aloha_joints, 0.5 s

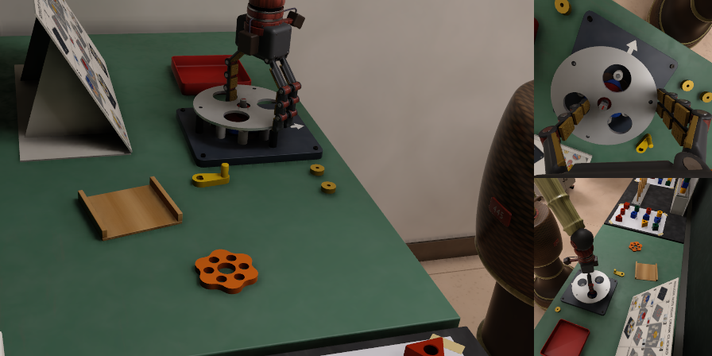R joints 26 25 33 81 0 41 -54, 587 -266 65, 0 0 -100, -47 88 0, 120. Torso joints 255. Camera 1029 952 693, -31 -80 -51, -95 31 9
[0.446, 0.444, 0.568, 1.414, -0.001, 0.708, -0.935, 0.91, 0.255]

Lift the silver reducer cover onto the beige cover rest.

[0.385, 0.444, 0.519, 1.371, -0.005, 0.801, -0.872, 0.84, 0.255]
